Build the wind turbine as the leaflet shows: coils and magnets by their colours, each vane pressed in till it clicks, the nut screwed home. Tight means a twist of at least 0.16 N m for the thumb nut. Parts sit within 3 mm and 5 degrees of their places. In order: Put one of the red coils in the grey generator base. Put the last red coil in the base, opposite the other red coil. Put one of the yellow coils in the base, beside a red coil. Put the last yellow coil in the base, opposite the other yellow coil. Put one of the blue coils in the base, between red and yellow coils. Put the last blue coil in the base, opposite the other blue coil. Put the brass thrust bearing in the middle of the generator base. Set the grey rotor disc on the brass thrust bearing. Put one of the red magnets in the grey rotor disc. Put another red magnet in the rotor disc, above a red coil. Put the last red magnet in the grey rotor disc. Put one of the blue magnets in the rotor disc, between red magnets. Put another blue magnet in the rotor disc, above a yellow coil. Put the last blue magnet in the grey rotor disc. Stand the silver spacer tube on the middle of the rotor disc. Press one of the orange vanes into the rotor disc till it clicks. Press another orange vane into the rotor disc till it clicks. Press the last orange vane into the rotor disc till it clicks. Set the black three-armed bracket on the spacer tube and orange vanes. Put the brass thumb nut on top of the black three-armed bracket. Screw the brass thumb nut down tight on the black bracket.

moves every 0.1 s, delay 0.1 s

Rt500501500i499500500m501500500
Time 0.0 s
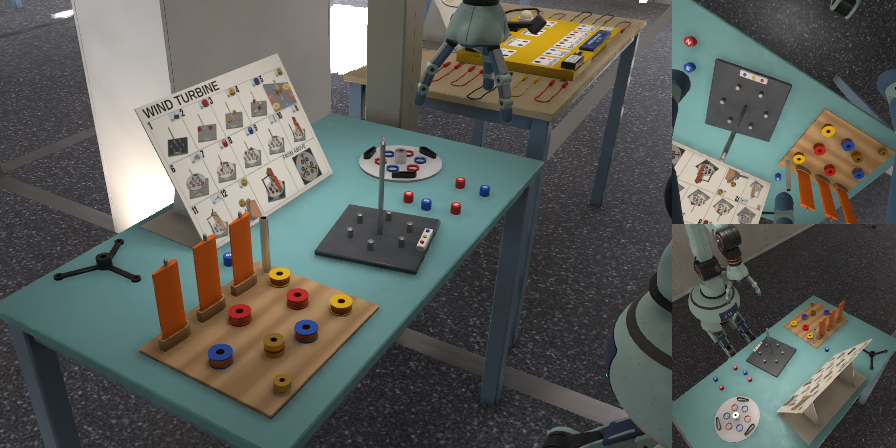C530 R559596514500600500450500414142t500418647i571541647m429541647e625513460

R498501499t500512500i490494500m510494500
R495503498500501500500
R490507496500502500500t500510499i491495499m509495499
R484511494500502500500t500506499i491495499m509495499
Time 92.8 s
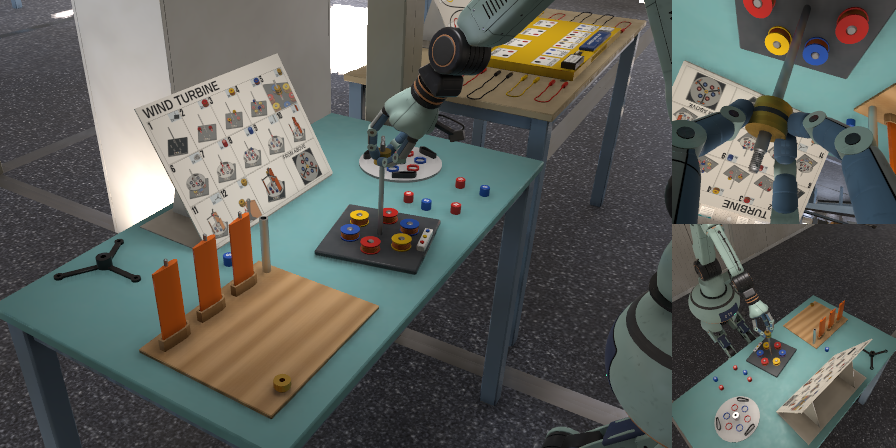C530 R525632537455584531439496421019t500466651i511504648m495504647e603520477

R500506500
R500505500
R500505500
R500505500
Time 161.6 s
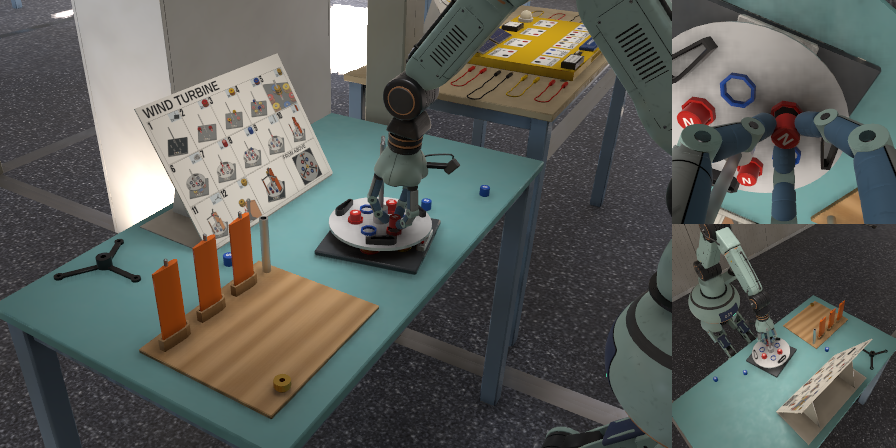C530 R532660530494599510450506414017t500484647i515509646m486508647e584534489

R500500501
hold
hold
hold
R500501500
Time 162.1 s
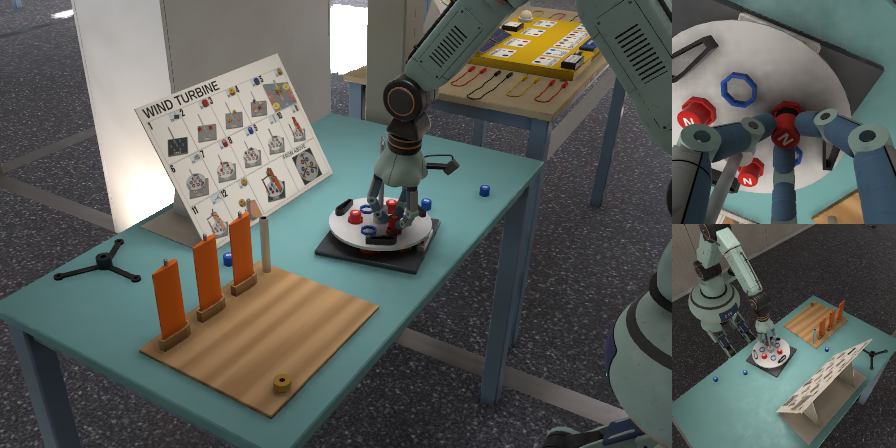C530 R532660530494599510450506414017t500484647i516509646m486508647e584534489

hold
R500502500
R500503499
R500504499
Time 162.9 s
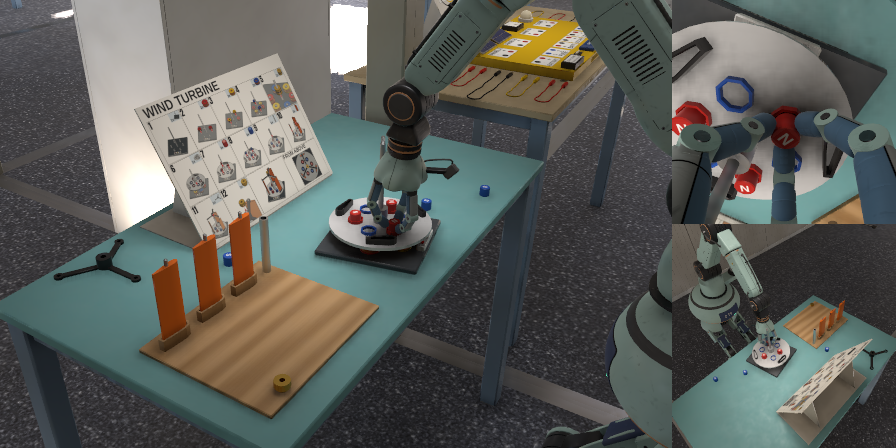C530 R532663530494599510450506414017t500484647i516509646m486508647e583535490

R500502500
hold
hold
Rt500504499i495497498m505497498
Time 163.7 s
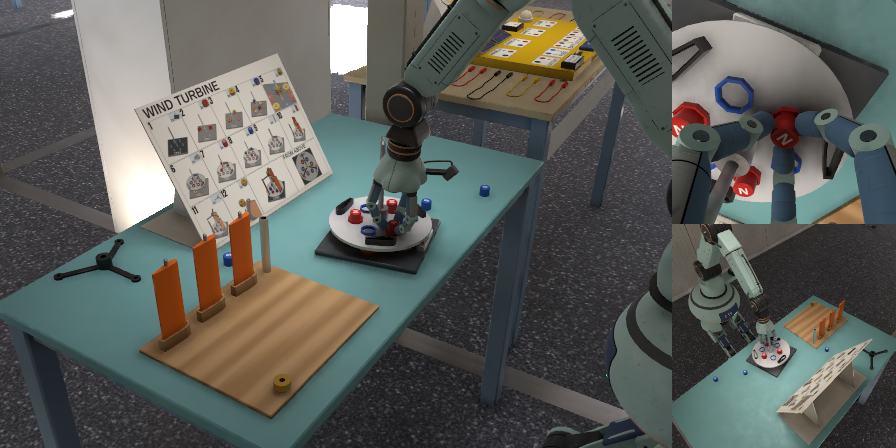C530 R532663530494599510450506414020t500482647i516510646m484509647e583536490

Rt500497500m497502500
Rt500497500i501500500
Rm499501500
Rt500499500
hold
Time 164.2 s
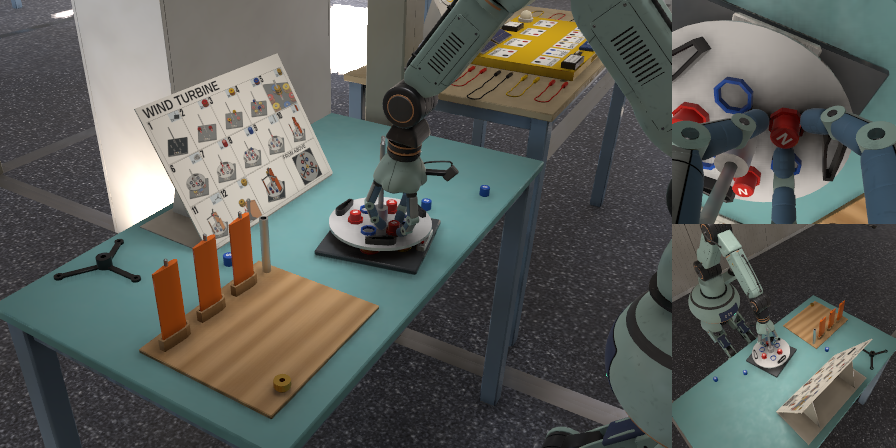C530 R532664530494599510450506414029t500478646i519511646m481511647e582536490

hold
R500496500
R500492500i500500501
R502485497
R505479494
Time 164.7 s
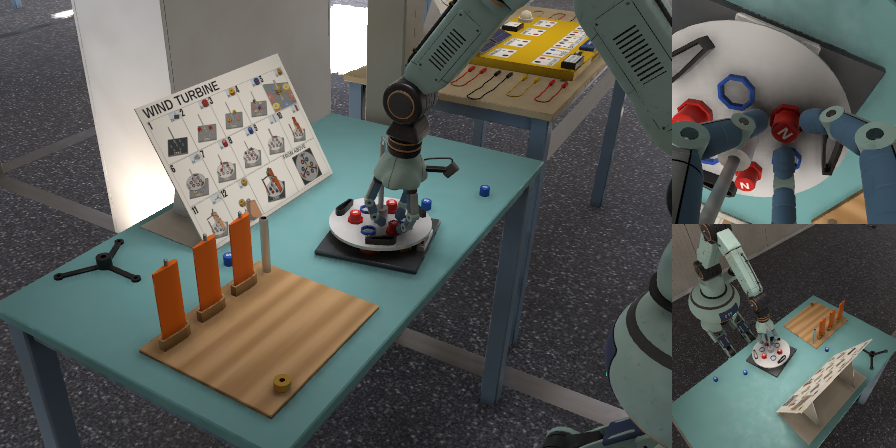C530 R532661530494599510450506414029t500478647i520511647m481511647e583535490

R514479489
R522484486
R516491490
R506498496
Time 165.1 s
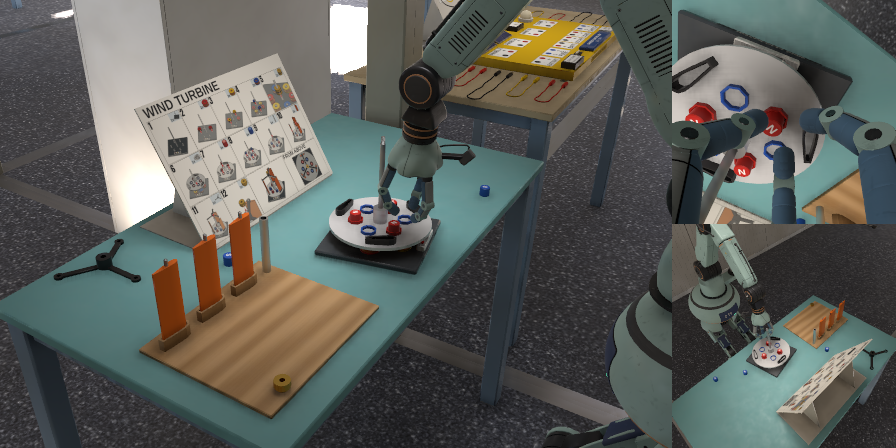C530 R539653525493599511450506414029t500478647i520511647m481511647e591528485

hold
hold
R515499512t500497500i502501500m498501500
R530499523
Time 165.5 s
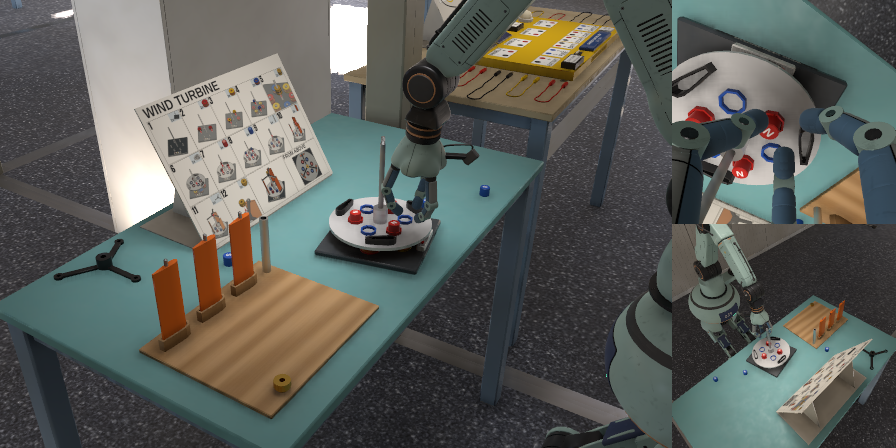C530 R540653525494599510450506414029t500478647i520511647m480511647e592527484

R535499528t500498500
R533500529
R530501532
R528503535499500500500
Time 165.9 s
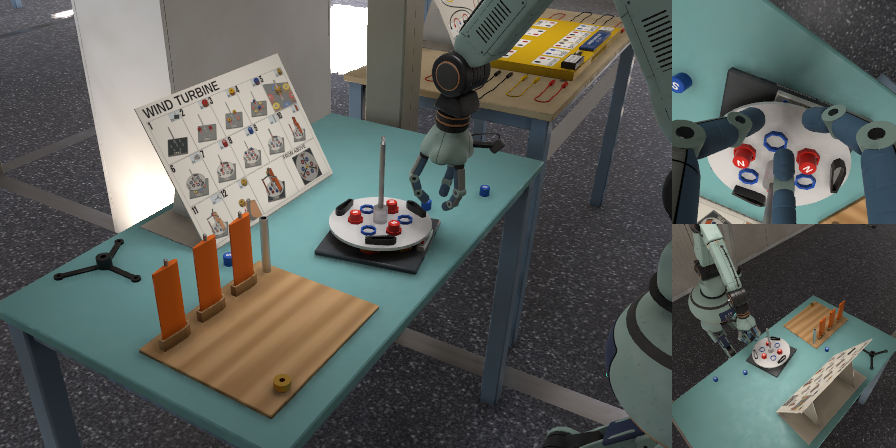C530 R555653538493599510450505414033t500475647i521512647m479512647e597526487

R526504536
R524505537499500500500
R523504537
R523504538499501499500
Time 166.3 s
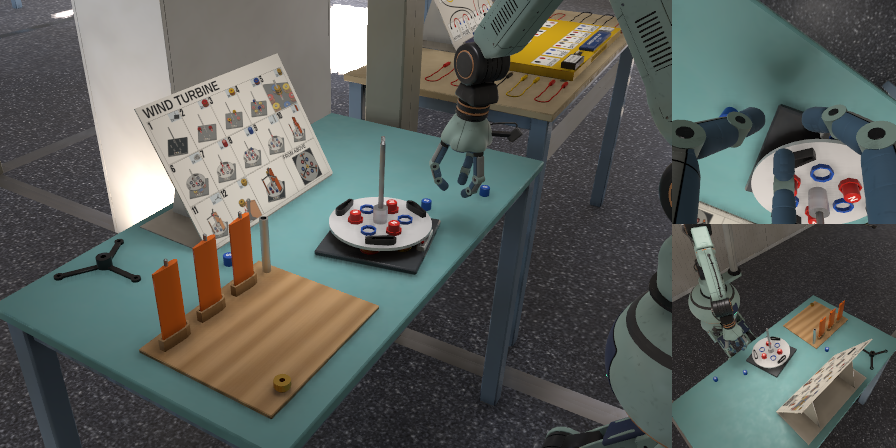C530 R566655554493599508450503414034t500475647i521512647m479512647e599529496

R523504538
R523505537499500500500
R523504537
R523505538499500500500
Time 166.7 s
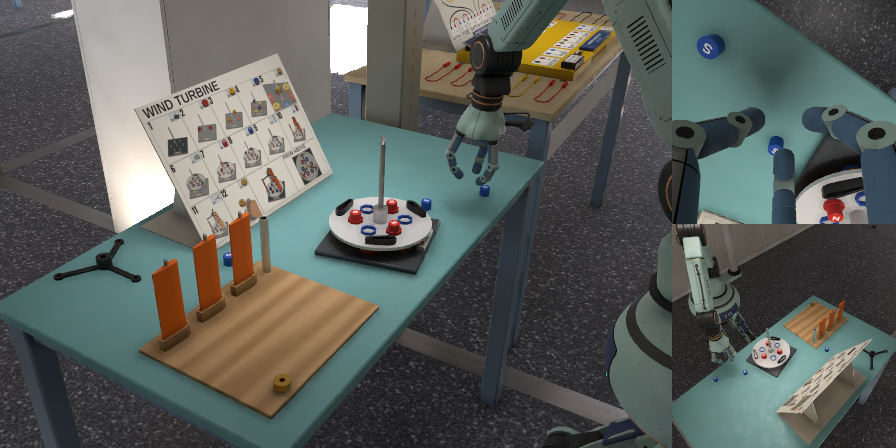C530 R576656570493600505449501414034t500475647i521512647m479512647e602534506

R522511535
R519517530500500500500
R514521522
R508522514
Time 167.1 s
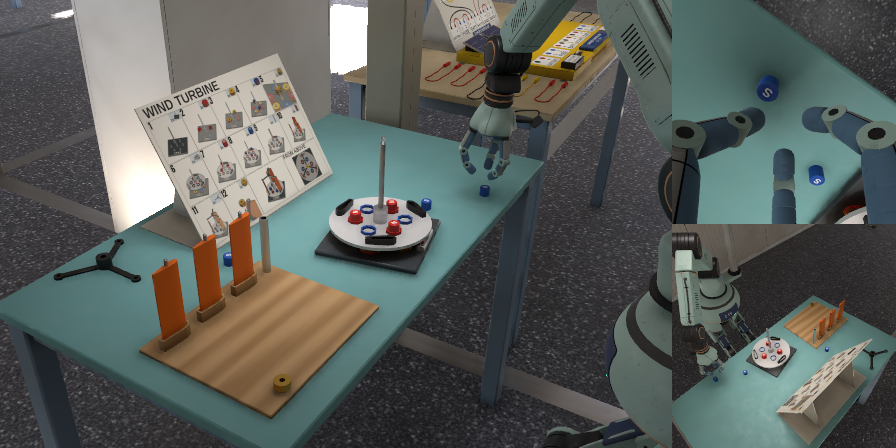C530 R585662585493600504450500414034t500475647i521512647m479512647e605542517

R505517508
R503510504
hold
R500501500
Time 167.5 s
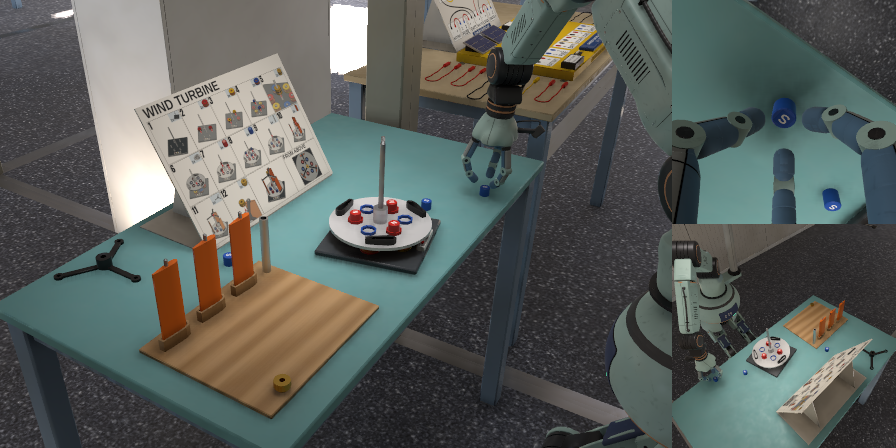C530 R587668588493600504450500414034t500475647i521512647m479512647e605547523

hold
hold
R500501500
R500503500
R500505500
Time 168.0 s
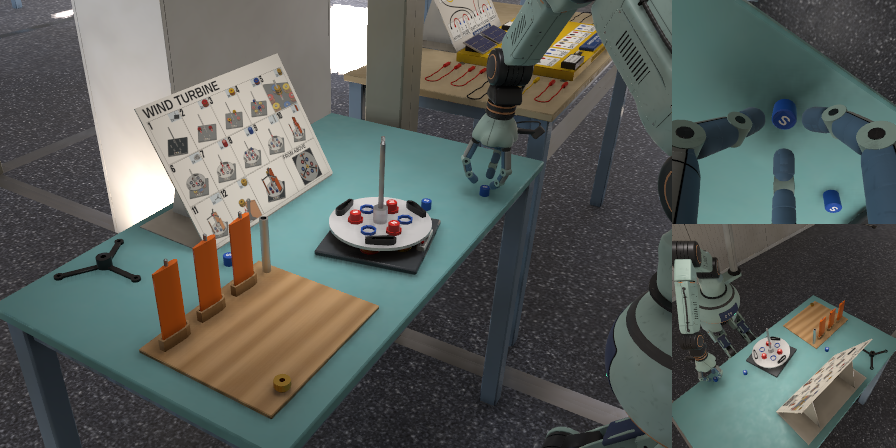C530 R587669588493600505449501414034t500475647i521512647m479512647e605547523

R500506500
R500506500
R500505500
R500505500
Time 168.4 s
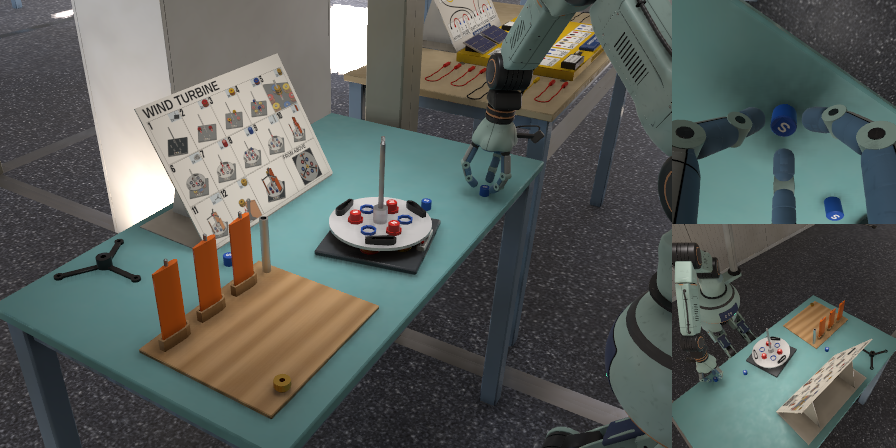C530 R587671588493600505449500414034t500475647i521512647m479512647e605548524

R500506500
R500506501
R500505501
R500503500
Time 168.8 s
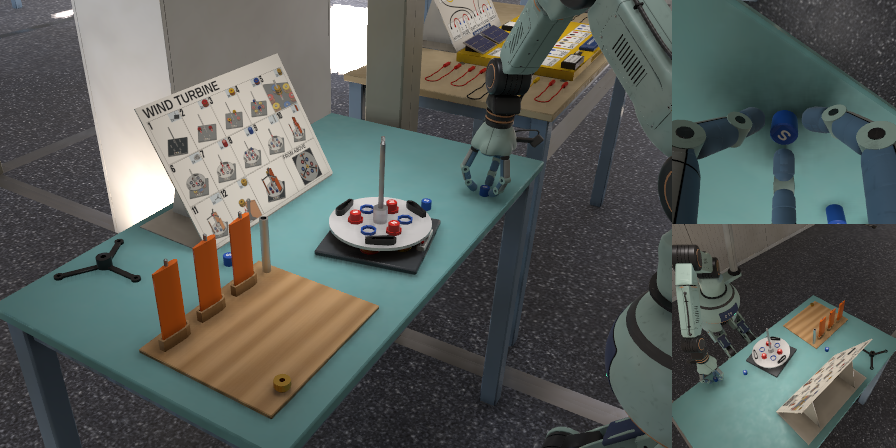C530 R587674588493600505450501414034t500475647i521512647m479512647e604550525

hold
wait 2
Rt500505500i495497500m505497500
hold
Rt500505500i495497500
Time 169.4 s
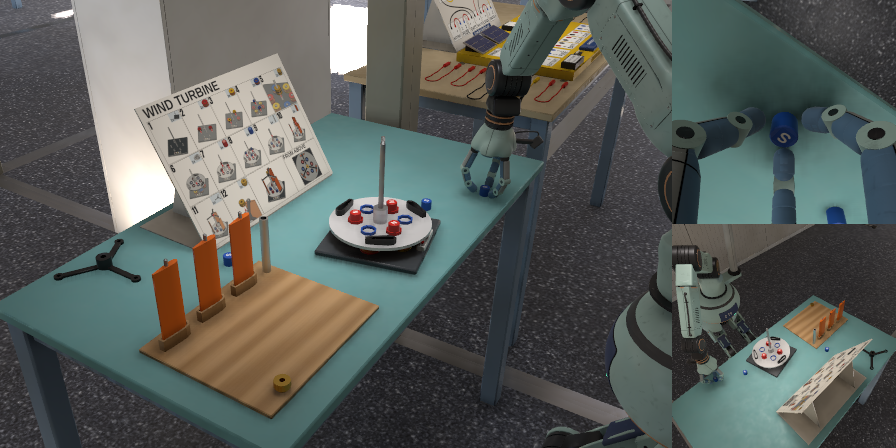C530 R587674588493600505449501414031t500476647i520512647m480512647e604550525

Rt500505500i494497500m505497500
Rt500505500i495497500m505497500
Rt500505500i497498499m505497500
Rt500503498i495497497m504498497
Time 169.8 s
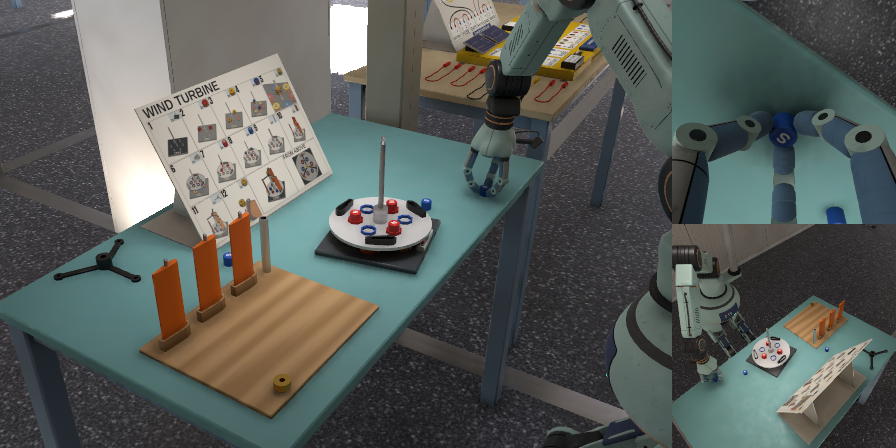C530 R587674588493600505449501414019t500482647i515509648m485509647e604550525

R500501500t500506497i490495495m508495495
Ri490495495
Ri491495495
Rm508496496
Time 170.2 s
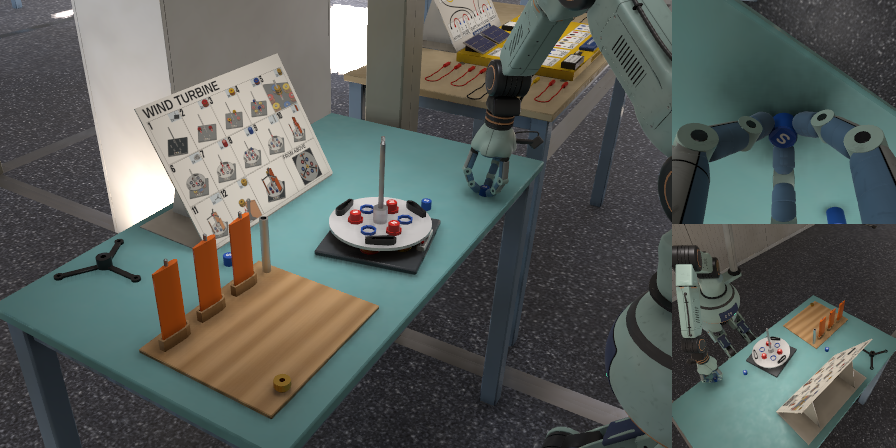C530 R587674588493600505449501414018t500483647i514508647m485508647e604550525

R500498500i492495496
R500494500
R499488499
R498479499
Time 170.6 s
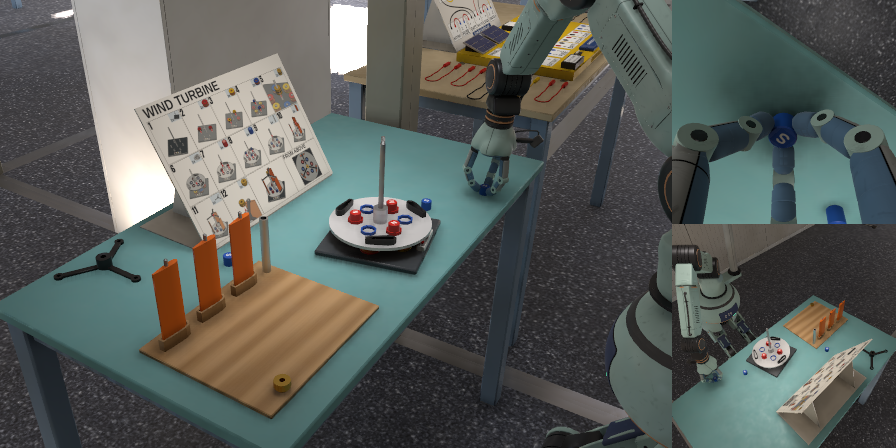C530 R587673588493600505449501414018t500483647i514508647m485508647e604550525

R496472497
R493467492500499500500
R487471483500495500500
R480481473499490500500
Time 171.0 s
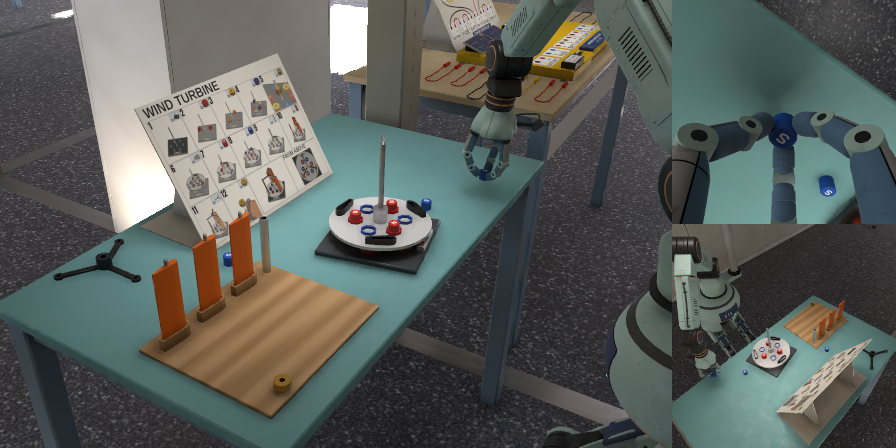C530 R585662586493600505450501413018t500483647i514508647m485508646e605543519

R475490467499487500500
R473495464500486500500
R473495462500486500500
R473495462499486500500
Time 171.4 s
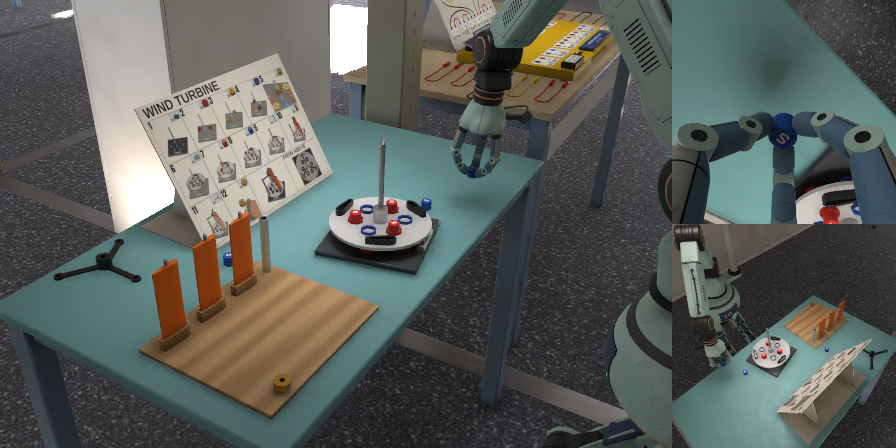C530 R575656573492600504466501406018t500483647i514508647m485508646e602536509

R472495463499486500500t500507496i490495495m509495495
R472495464499486500500t500508496i489494494m510495495
R471497465499487501500m511495495
R469500468499489501500
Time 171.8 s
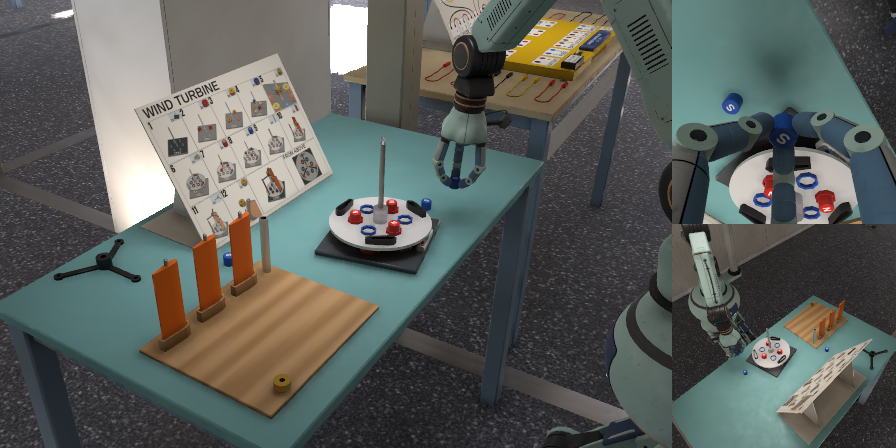C530 R563654556492600502487501401017t500483646i514508647m486508646e598532500

R466502472500491500500
R463503475500492500500
R465506481499493500500
R472512489499496501500
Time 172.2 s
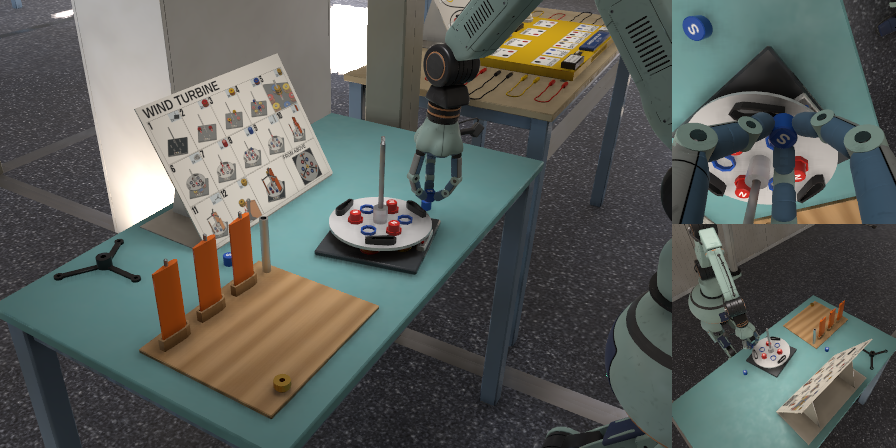C530 R548655543492600501502501400017t500483646i514508647m486508646e593531495

R480514495500498501500
R488511499
R495507500
R498503500
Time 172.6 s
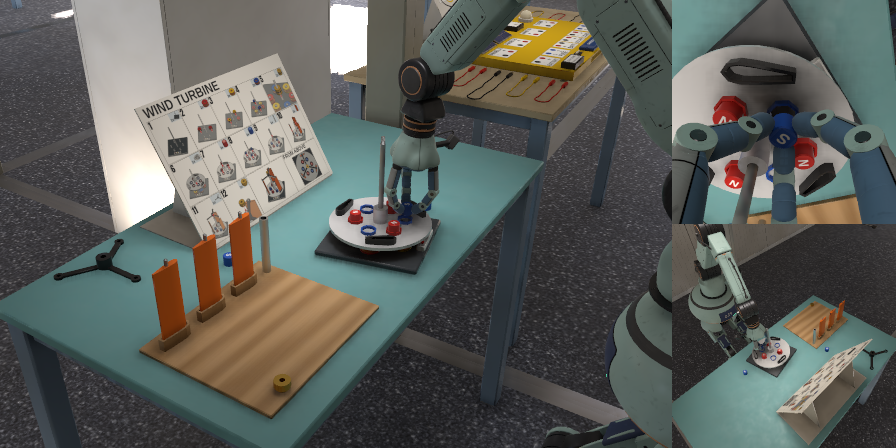C530 R539660540492600500506500400017t500483646i514508647m486508646e587536496

hold
hold
hold
R500501500
R501501500
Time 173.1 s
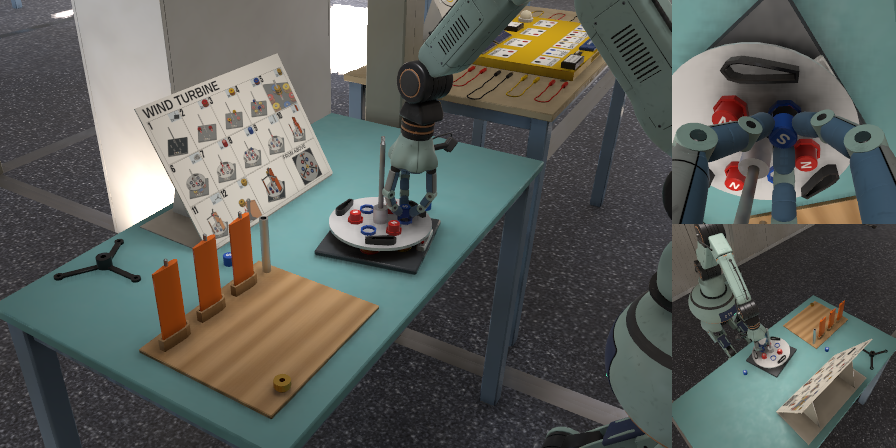C530 R538660540491600500506500400017t500483646i514508647m486508646e587536497

R501502500
R501503500
R501503500
R500503500
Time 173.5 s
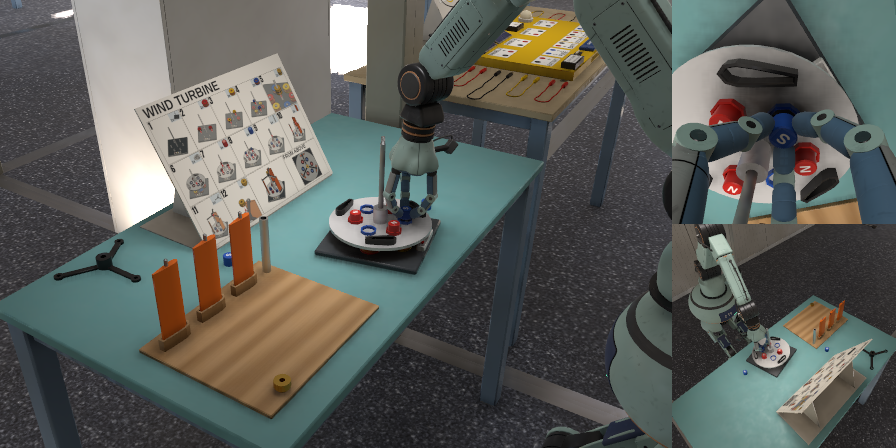C530 R538662540491600500506500400017t500483646i514508647m486508646e586537497

R500503500
R500503500m510494494
R500503500
R500502500
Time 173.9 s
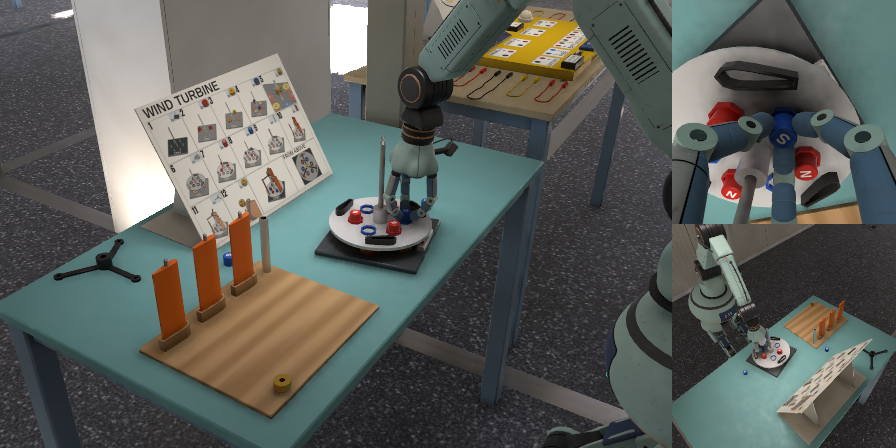C530 R538663540491600500506500400017t500483646i514508647m486508646e586537497

R500501500
hold
hold
Rt500507497i491495496m508495496
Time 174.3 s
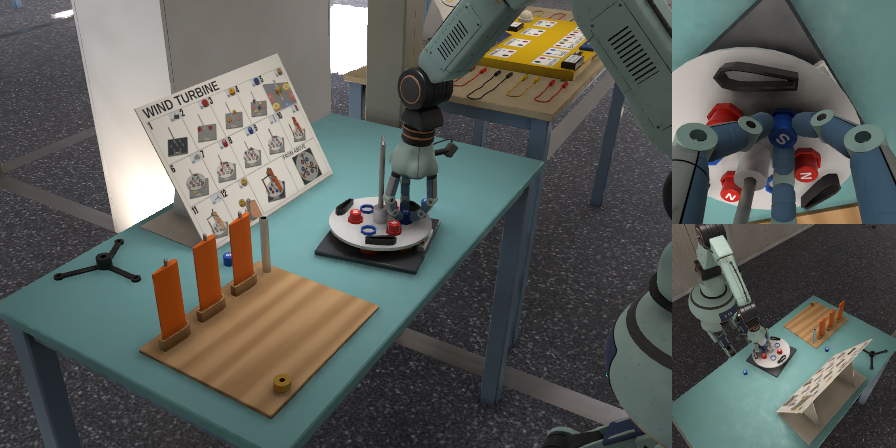C530 R538663540491600500506500400017t500483646i514508647m486508646e586538498

Rt500503499i497498499m503498499
Rt500499500i501500500m499500500
Rt500497500i503501500m498502500
Rt500496500i504502500m497502500
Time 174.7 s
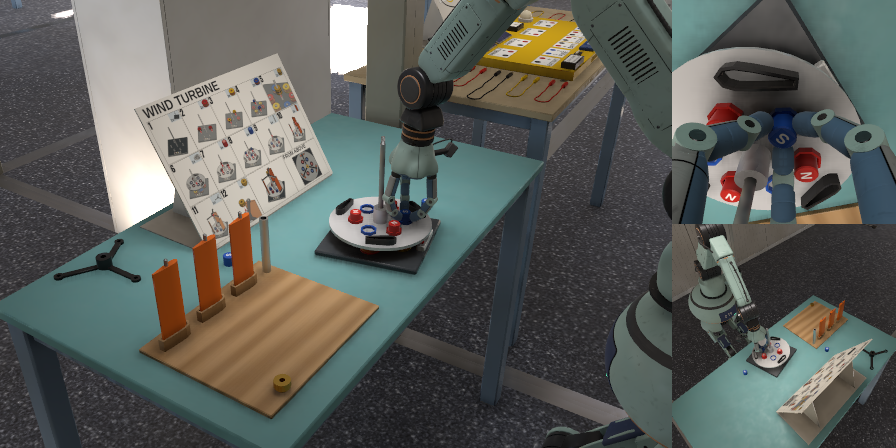C530 R538663540491600500506500400020t500481647i515508647m484508646e586538498

hold
Ri503502500
Rm499501500
hold
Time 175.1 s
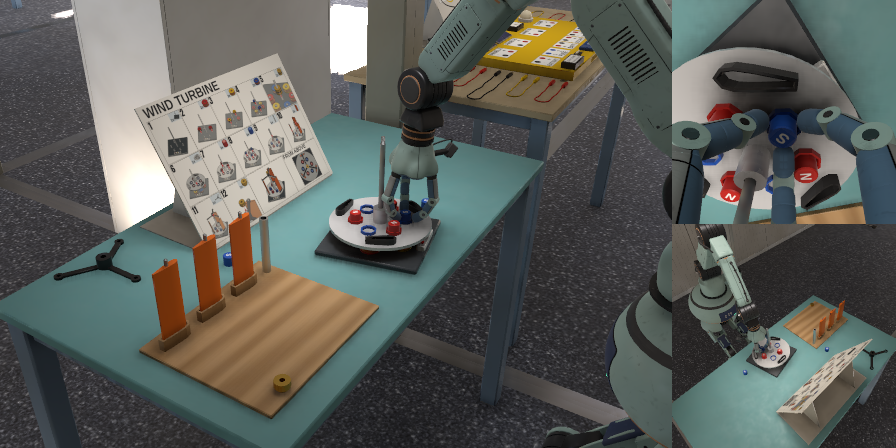C530 R538663540491600500506500400027t500478647i519510647m482510646e586538498

hold
R500496500
R501491500
R504485500
R509479501
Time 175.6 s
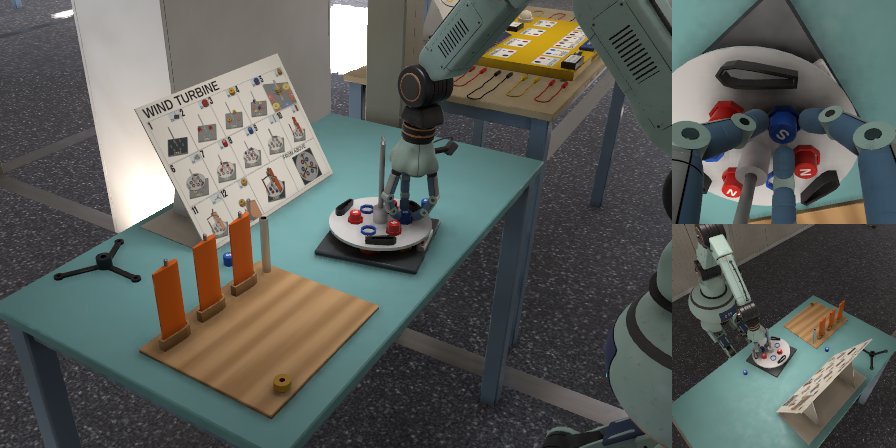C530 R539662540491600500506500400028t500478647i519511647m481511646e586537497

R521480507
R528485512
R519492509
hold
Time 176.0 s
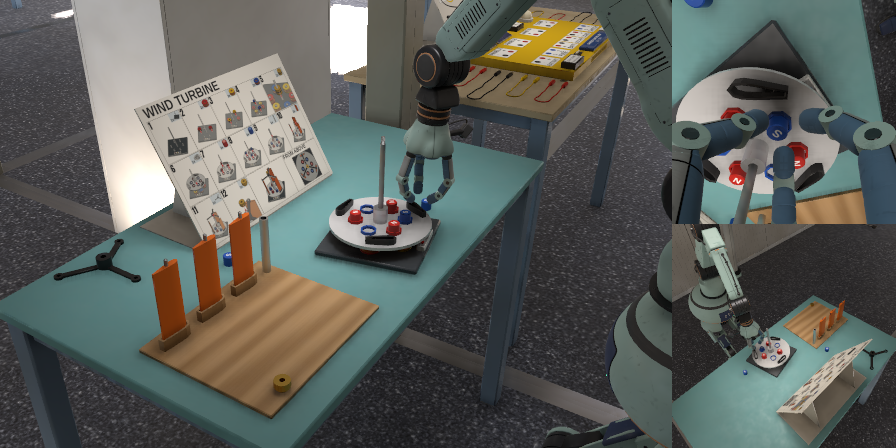C530 R547653543491600500506501400028t500478647i519511647m481511646e593531495

R500500500
hold
R502500503t500497500i502502500m497502500
R507500519
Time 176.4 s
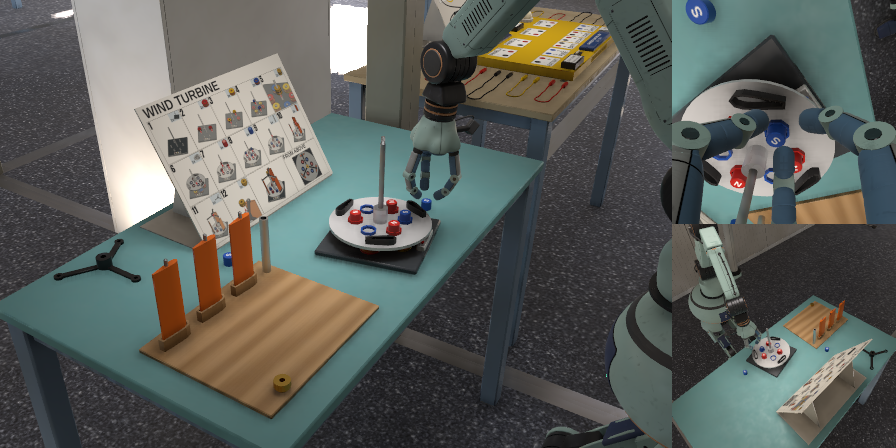C530 R548653544491600500506500400028t500478647i519511647m481511646e594531495

R512502536
R512506545498501497500
R508509545496501494500
R502515542495501491500
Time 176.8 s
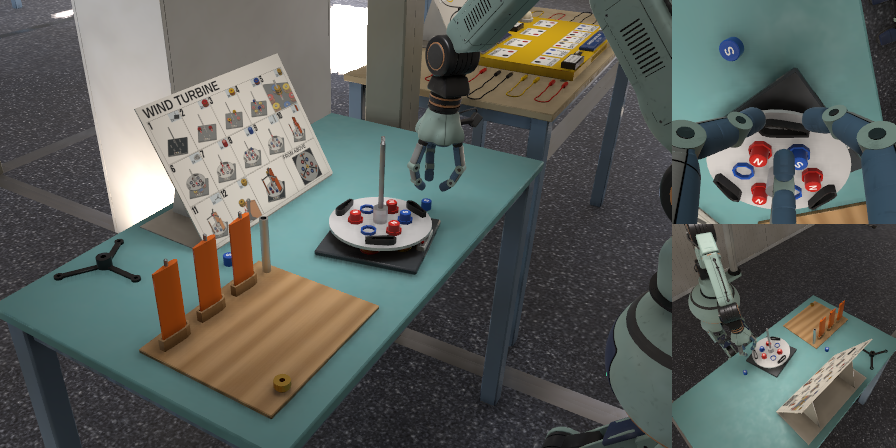C530 R552654557493600498505499400034t500475647i521512647m478513646e594535502

R498521536496501491500
R497525524498500494500
R498525511
R499519503
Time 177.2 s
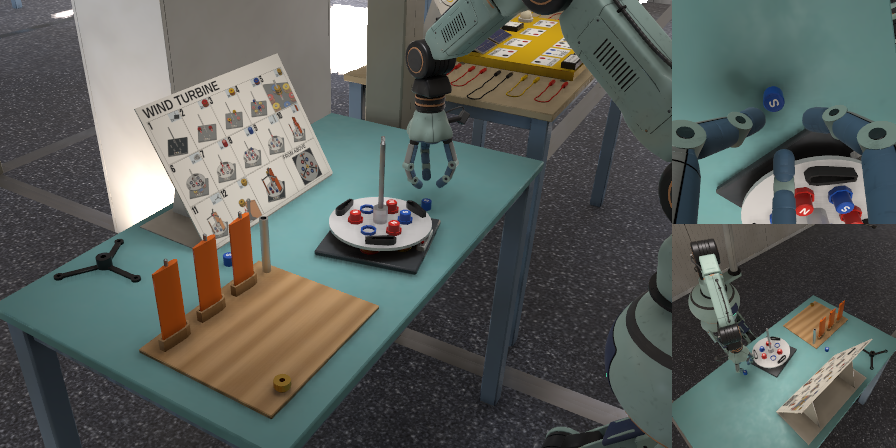C530 R553662572505600492504492400034t500475647i521512647m478513646e588551516

R500512501
R500506500
hold
hold
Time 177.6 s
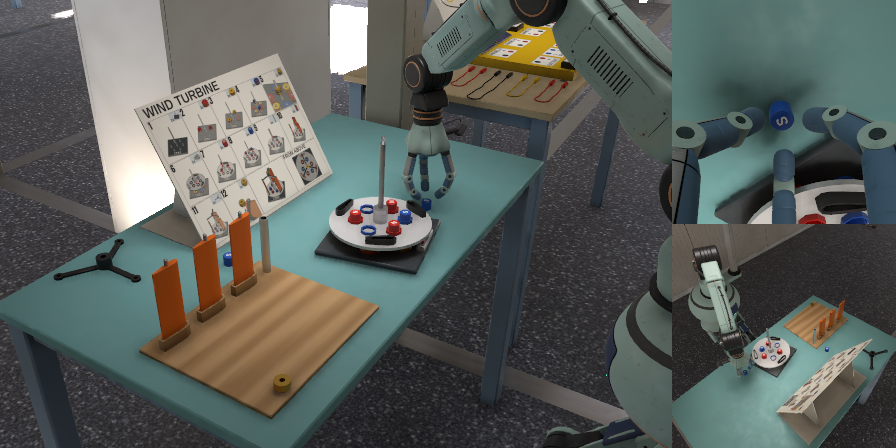C530 R553668573505600492504492400034t500475647i521512647m478513646e586554518

hold
R500501500
R500503500
R500505500
R500506500
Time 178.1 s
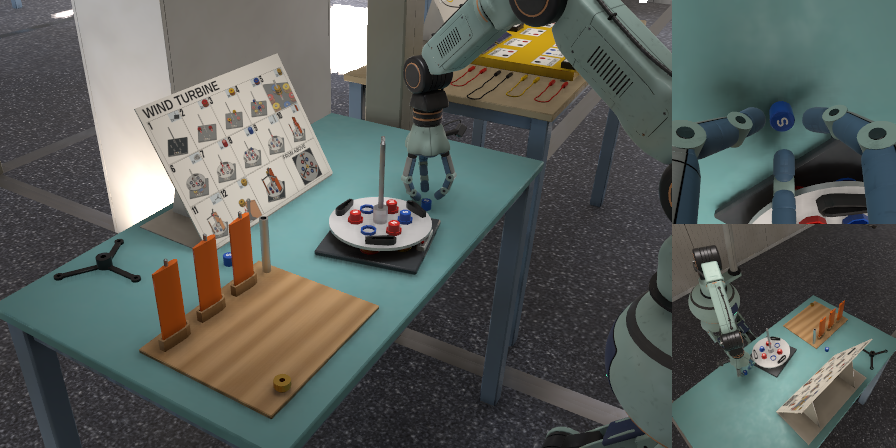C530 R553669573505600493504492400034t500475647i521512647m478513646e586555518

R500506500
R500506500
R500505500
R500505500
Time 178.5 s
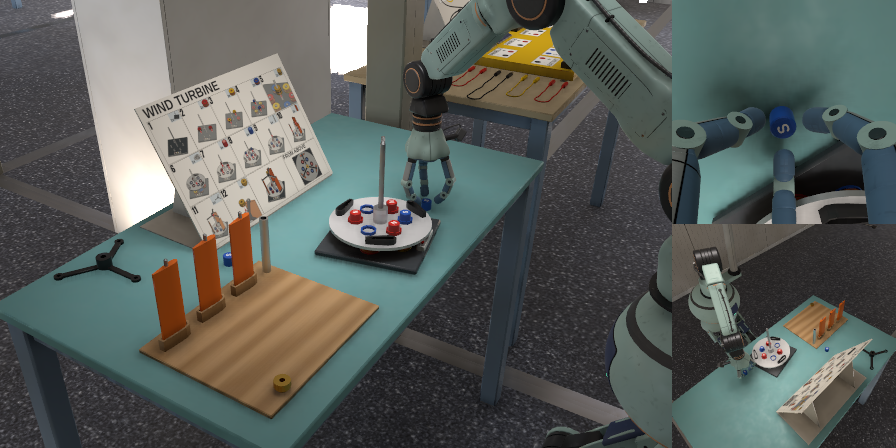C530 R553672573505600492504492400034t500475647i521512647m478513646e586556519

R500506500
R500505500
R500503500
hold
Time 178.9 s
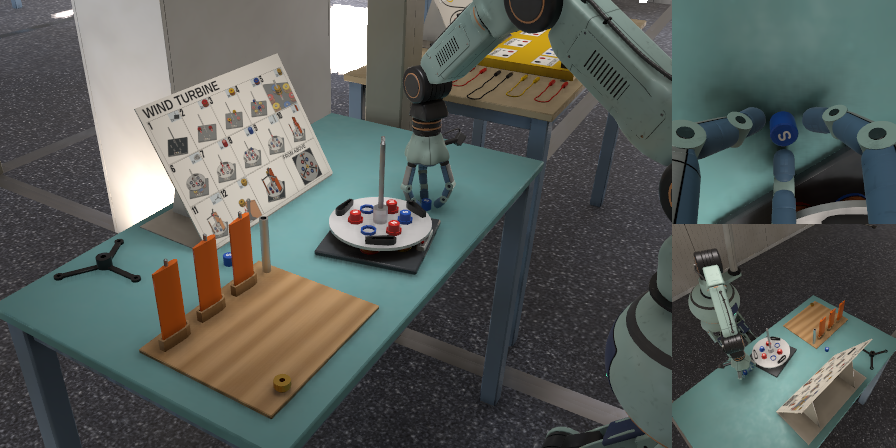C530 R553674573505600492504492400034t500475647i521512647m478513646e585557519

hold
Rt500501500i499499500m501499500
Rt500505500i495497500m504498500
hold
Rt500505500i495497500m504498500
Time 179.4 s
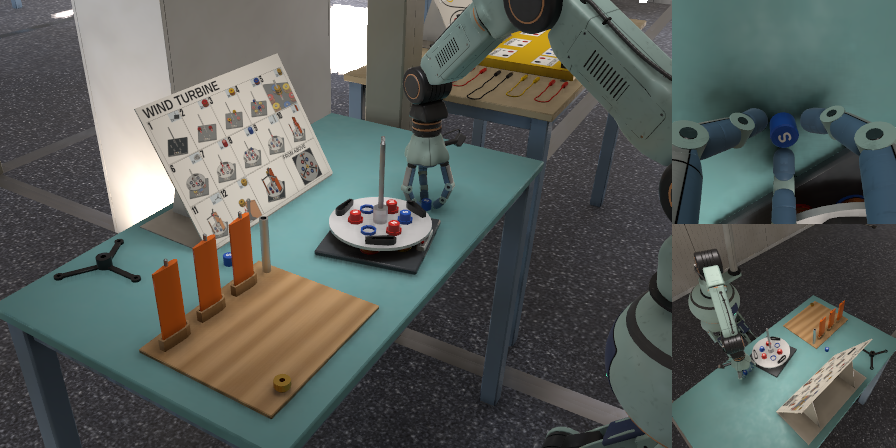C530 R553674573505600492504492400028t500478647i519511647m480512647e585558519

Rt500505500i495497500m504497500
Rt500505500i495497500m504497500
Rt500505500i495497500m504497500
Rt500502499i497498498m502499499
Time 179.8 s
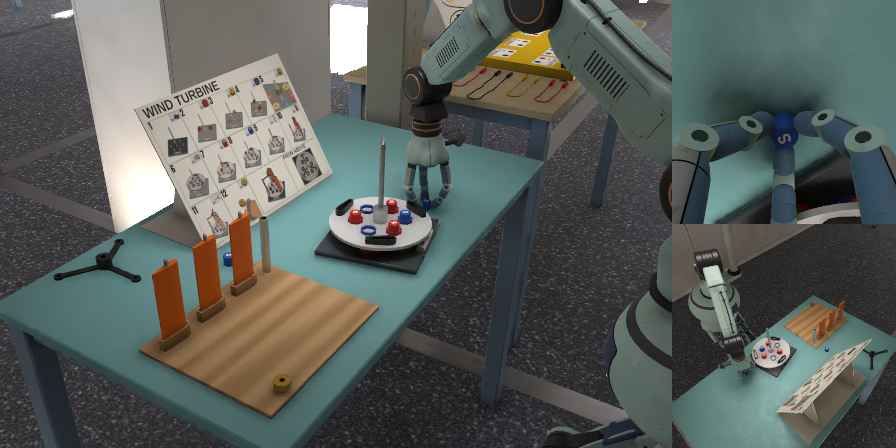C530 R553674573505600492504492400019t500483647i515509648m484509647e585557519

Rt500505497i493496495m506496496
Rt500508495i489493493m511494494
Rt500509496i488493494m511494494
hold
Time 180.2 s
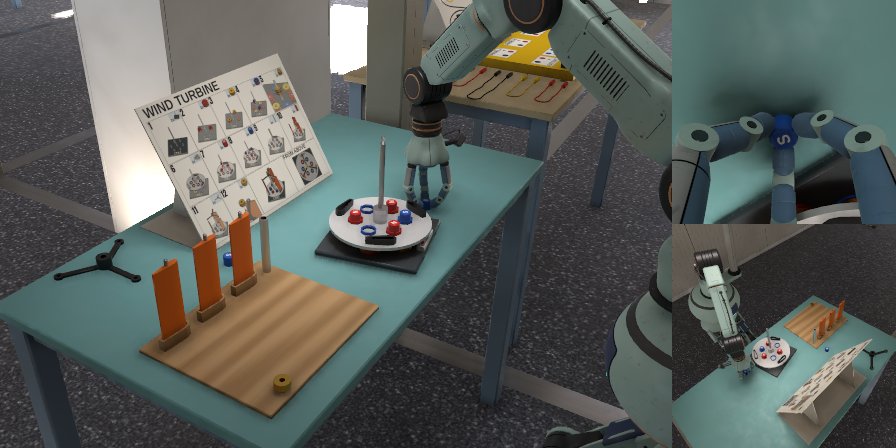C530 R553674573505600492504492400017t500484646i513508646m485509646e585558519

R500497500
R500494500i489494494
R500486500
R500478501
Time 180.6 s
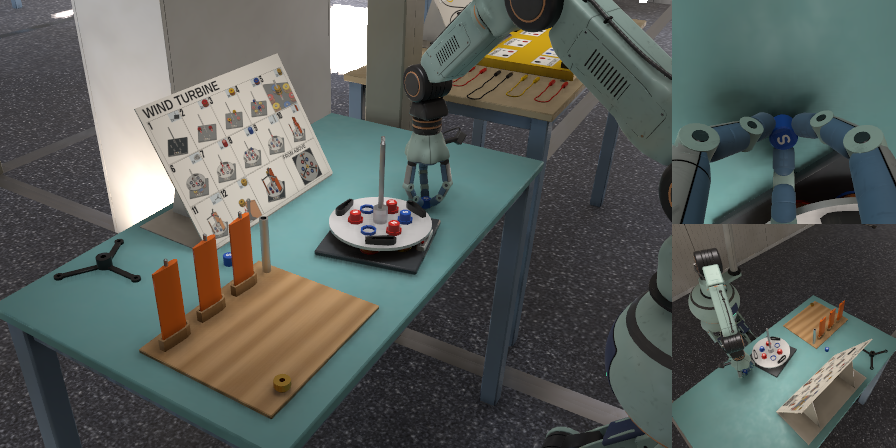C530 R553672573505600492504492400017t500484646i513508647m485509646e586557519

R497470501
R492464499
R480469497
R466482496
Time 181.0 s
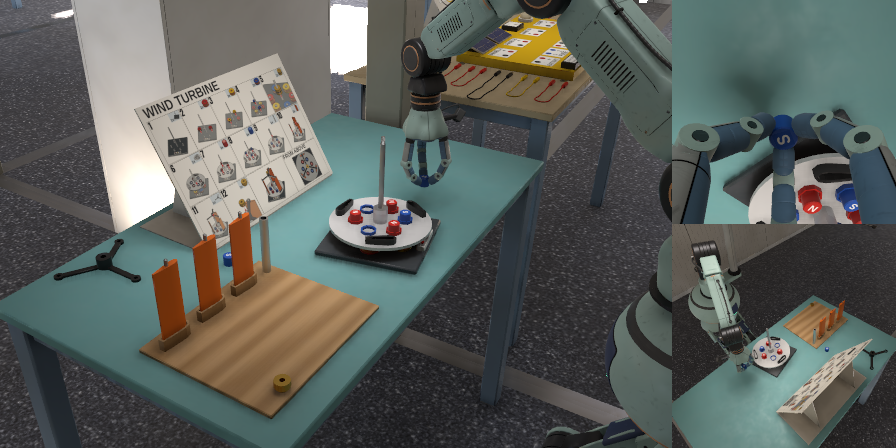C530 R550659573504600493504493400017t500484646i513508646m485509646e587551515

R457492495
R454495495499499500500
R455496491
R458496486i490493495
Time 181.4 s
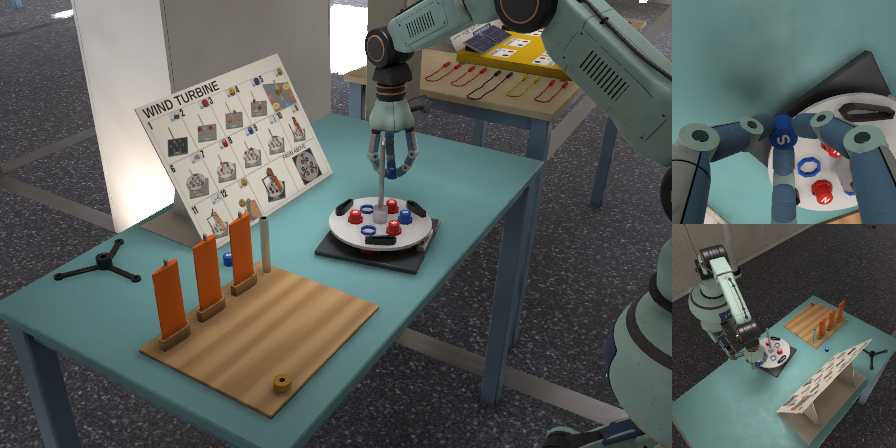C530 R531655570505600492505492400017t500484646i513508646m485509646e580556514

R467499477
R479503466
R492508465
R501513472
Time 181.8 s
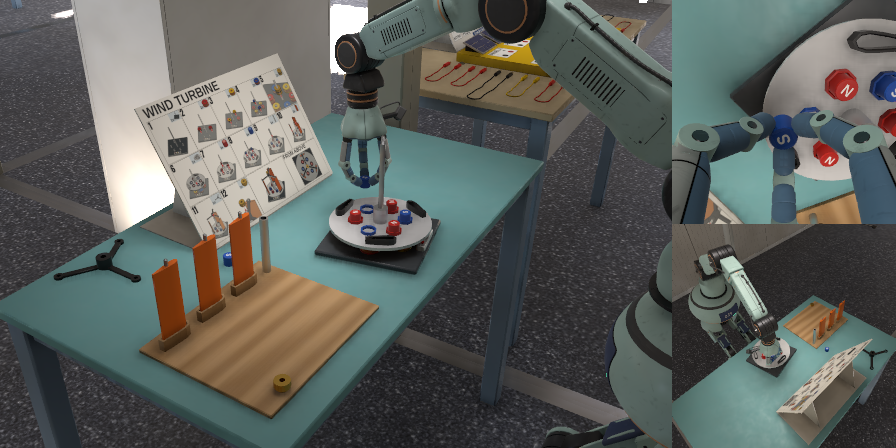C530 R519655558505600492505492400017t500484646i513508647m485509646e574558510

R504514483
R503511490
R502505495
R501501498
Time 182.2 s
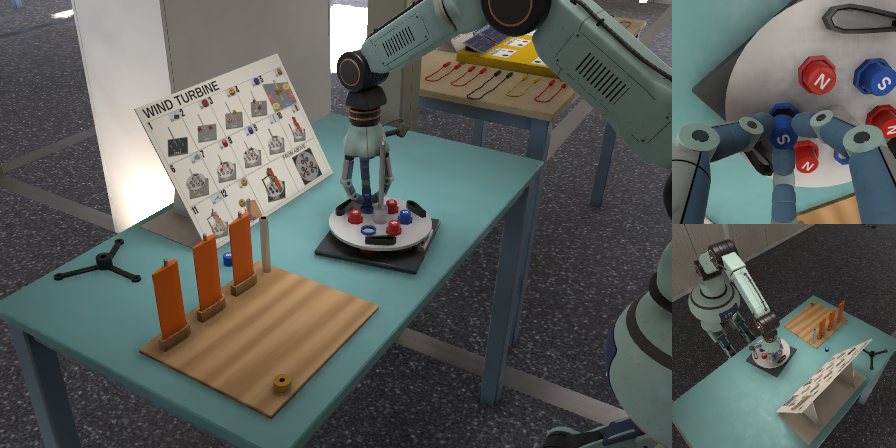C530 R520660551505600492505492400017t500484646i513508647m485509646e574555506

R500500500
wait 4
R501501500
R501502500
R500503500
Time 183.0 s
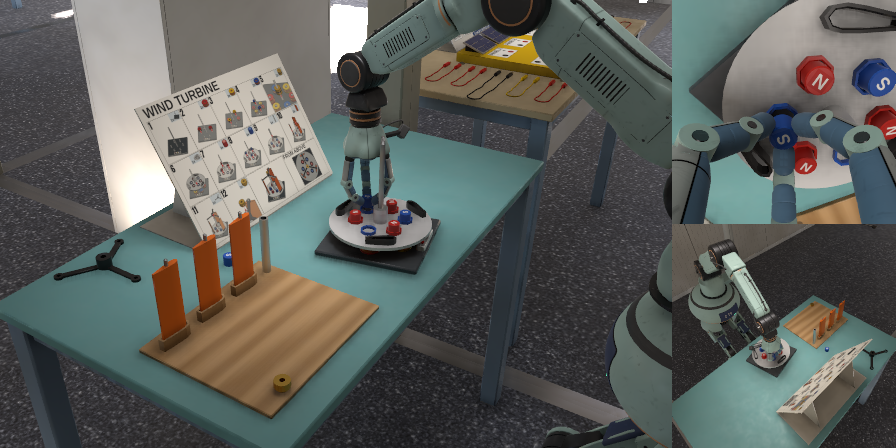C530 R520661551505600492505492400017t500484646i513508647m485509646e574555506

R500504500
R500504500
R500503500
R500503500
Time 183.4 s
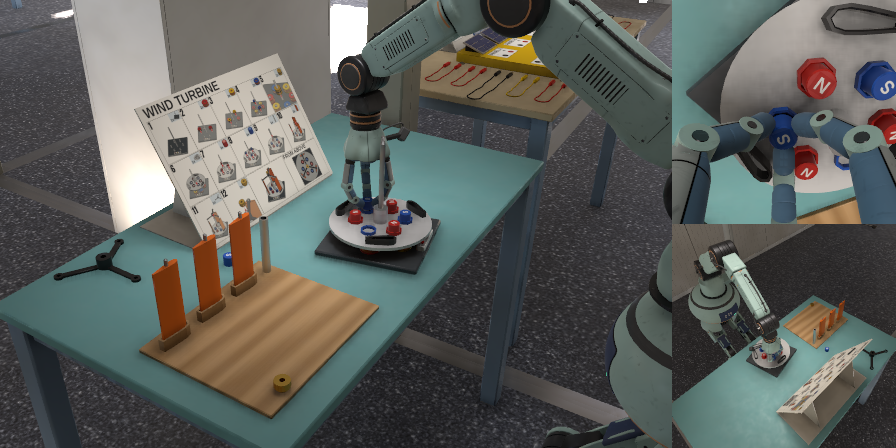C530 R521662551505600492505492400017t500484646i513508647m485509646e573555506

R500503500
R500502500
R500501500
Rm509493495
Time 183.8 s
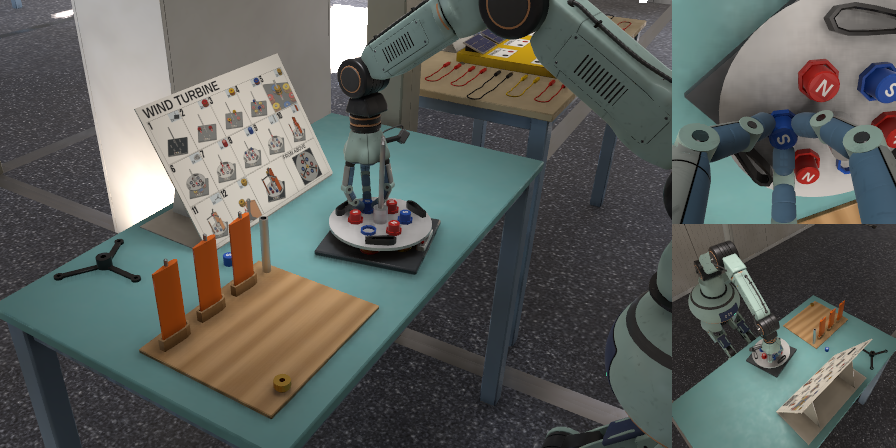C530 R520663551505600492505492400017t500484646i513508647m485509646e573556506

hold
hold
Rt500507497i493495496m507496497
Rt500502499i498499499m502499499
